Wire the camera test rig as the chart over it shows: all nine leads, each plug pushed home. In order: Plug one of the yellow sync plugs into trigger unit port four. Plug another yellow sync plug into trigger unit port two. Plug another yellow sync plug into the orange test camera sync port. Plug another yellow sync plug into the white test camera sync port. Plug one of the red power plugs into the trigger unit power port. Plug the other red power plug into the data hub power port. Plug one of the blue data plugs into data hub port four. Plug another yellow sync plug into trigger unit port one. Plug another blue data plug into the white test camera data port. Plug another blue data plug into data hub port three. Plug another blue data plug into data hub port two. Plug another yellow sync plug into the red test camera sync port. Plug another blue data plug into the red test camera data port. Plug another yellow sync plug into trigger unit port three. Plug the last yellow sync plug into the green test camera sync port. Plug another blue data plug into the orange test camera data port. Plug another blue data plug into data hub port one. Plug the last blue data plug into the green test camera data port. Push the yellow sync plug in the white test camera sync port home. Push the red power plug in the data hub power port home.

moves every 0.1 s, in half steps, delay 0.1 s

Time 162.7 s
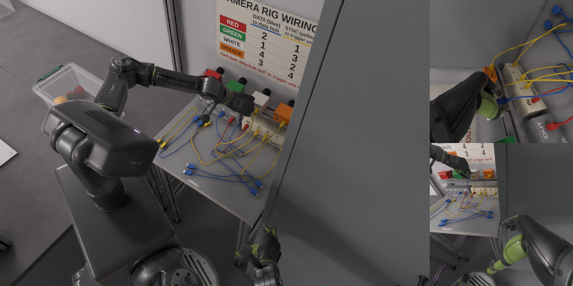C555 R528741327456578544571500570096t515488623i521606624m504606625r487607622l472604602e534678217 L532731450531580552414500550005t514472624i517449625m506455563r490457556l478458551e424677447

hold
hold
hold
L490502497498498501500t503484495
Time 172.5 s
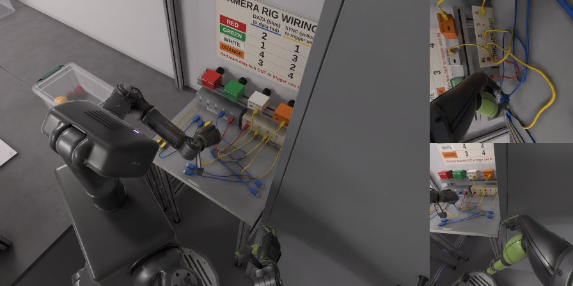C555 R528741327456578544571500570096t515488623i521606624m504606625r487607622l472604602e534678217 L493764445476566571405500469003t515466624i516440625m507456572r491460563l479461557e420701440

L498504501m500500497r500500497l500500498e506496501
L498516501t506477491i497524489m500500497l500500498
L498522501t510478491m500500497r499500497l500500498
L498526497
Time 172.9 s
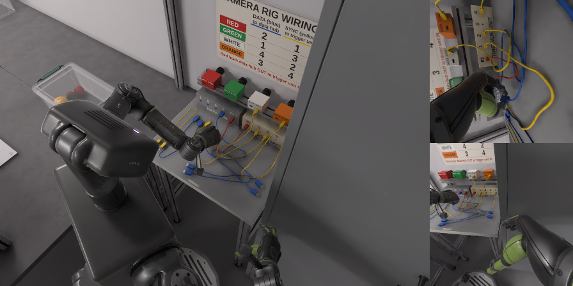C555 R529741327456578544571500570096t515488623i521606624m504606625r487607622l472604602e534678217 L493766445476566571405500468000t509463623i524441625m507456567r491460560l479461554e421701440

L499524498t513478491m500500497r500499498l500499499
L499518498
L499514498
Lt513475490i500522490m500499499r499499499l500499499
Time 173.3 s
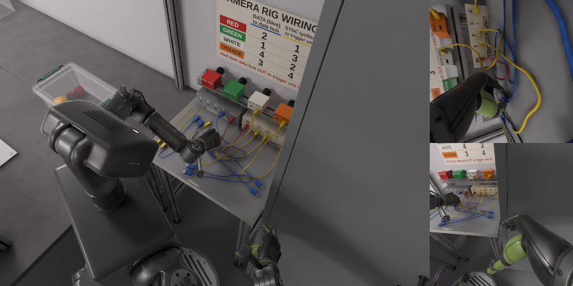C555 R528741327456578544571500570096t515488623i521606624m504606625r487607622l472604602e534678217 L493770446476566572405500468002t511465624i520441625m507456564r490460557l479460552e422703439

L498510497
Lt515474489i502520491r499499499l500499499
Lt511473489i503518492r500498499
hold
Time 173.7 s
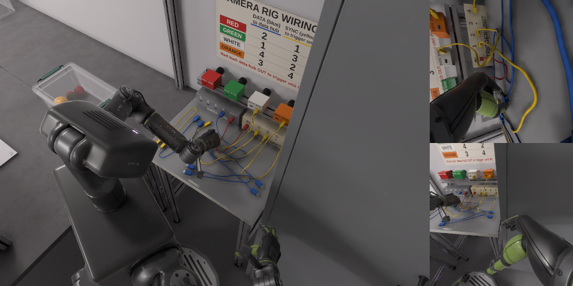C555 R528741327456578544571500570096t515488623i521606624m504606625r487607622l472604602e534678217 L492771445476566572405500468004t515468625i516442625m507456563r490459556l478459551e422703438

Lt500474489i499521490
hold
Lt504472488i505525488
L500494497t505469487i505528486
